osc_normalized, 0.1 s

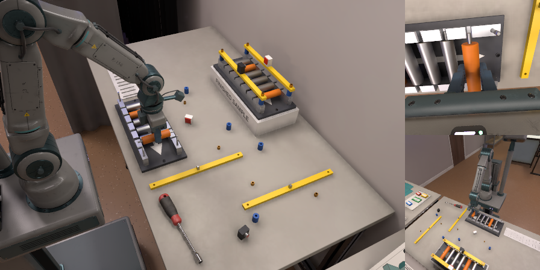R 401 32 80, 0 0 -100, 1 -100 0, 25. Base. Camera 234 -697 843, 29 63 -72, 91 -41 1

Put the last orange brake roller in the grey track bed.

[0.010, 0.005, -0.044, 0.000, 0.000, 0.000, 1.00, 0.000, 0.000, 0.000]
